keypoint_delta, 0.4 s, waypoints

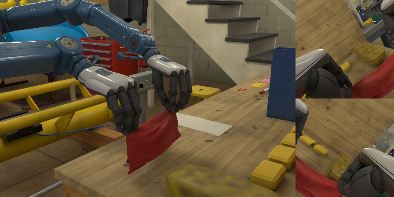R -50 314 821, 31 95 -9, 81 -31 -49, 0, tips 21 57 176, 30 72 179, 5 70 178, -17 70 173, -39 73 155. L 84 318 991, 16 95 -25, -67 30 68, 0, tips 21 -51 175, 30 -68 177, 5 -66 177, -18 -70 172, -40 -73 155. Camera 1345, 0 28 96, 100 1 0

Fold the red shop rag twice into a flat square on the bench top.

R477531519497501501497501501t504526489i498483493m501493496r500500500l500500500 L476530519498501502498501502t503477492i498514494m501506497r500499501l500500500
